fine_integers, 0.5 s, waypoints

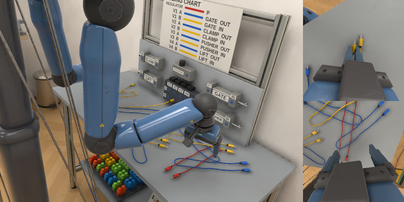R 402 -318 130, 32 12 -94, 35 -94 0, 94. L 367 442 36, -27 20 -94, 61 79 0, 11. Base. Camera -241 -741 702, 59 65 -48, 77 -64 8
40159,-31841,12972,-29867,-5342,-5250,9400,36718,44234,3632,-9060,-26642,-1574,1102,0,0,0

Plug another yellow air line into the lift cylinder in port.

40159,-31886,12975,-29862,-5340,-5253,9400,43264,42263,8846,-18428,-21834,-3245,0,5,-2,-1
